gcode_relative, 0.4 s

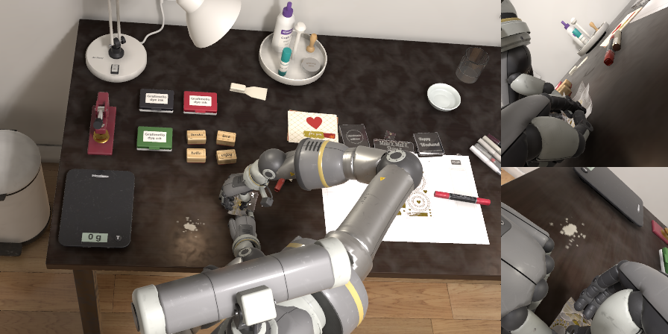R 519 -383 775, -15 -9 -99, 80 57 -17, 15, tips 13 25 104, 17 54 105, 4 53 104, -11 53 102, -23 55 92. L 464 -352 750, 30 -19 -93, -65 67 -35, 0, tips 27 -65 80, 25 -92 102, 5 -33 54, -8 -32 50, -18 -32 46. Camera -20 426 2360, 31 -48 -82, -72 -68 12

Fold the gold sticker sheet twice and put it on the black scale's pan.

T1 G91 G1 X0.0 Y0.0 Z0.0 A-0.1 B0.0 C0.1 S2.0
T1 M100 (thumb) 0.6 8.0 -2.1
T1 M100 (index) 0.0 -6.2 -1.5
T1 M100 (middle) -0.3 -3.8 -1.2
T1 M100 (ring) -0.1 -3.4 -0.6
T1 M100 (little) -0.1 -3.0 0.0
T2 M100 (index) -0.5 -1.1 -0.9
